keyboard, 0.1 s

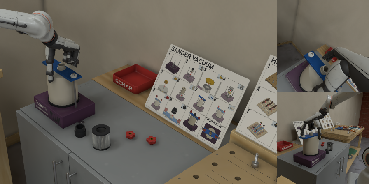R -307 915 1688, -1 100 0, 51 1 86, 116, tips 21 -1 177, 34 136 178, 9 136 178, -14 60 80, -31 60 72. Base. Camera 1114, 1 51 86, 100 -1 0

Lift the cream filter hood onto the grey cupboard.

> r8 x14
